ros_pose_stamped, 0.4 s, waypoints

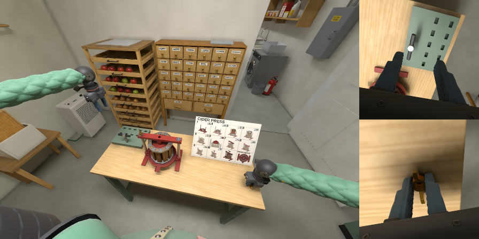R 491 -361 15, 0 0 -100, 9 -100 0, 18. L 667 604 351, 0 0 -100, 100 -1 0, 45. Camera 143 16 803, 73 13 -67, 17 -99 0
right_pose: {position: {x: 0.4914, y: -0.3607, z: 0.0150}, orientation: {x: -0.999, y: -0.043, z: 0.001, w: 0.001}}
right_gripper: {position: 0.0177}
left_pose: {position: {x: 0.6674, y: 0.6039, z: 0.3512}, orientation: {x: 0.711, y: 0.703, z: -0.002, w: 0.001}}
left_gripper: {position: 0.0450}

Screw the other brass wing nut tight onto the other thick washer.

right_pose: {position: {x: 0.4912, y: -0.3606, z: 0.0501}, orientation: {x: -0.999, y: -0.043, z: 0.000, w: 0.002}}
right_gripper: {position: 0.0006}
left_pose: {position: {x: 0.6671, y: 0.6040, z: 0.3513}, orientation: {x: 0.711, y: 0.703, z: -0.002, w: 0.001}}
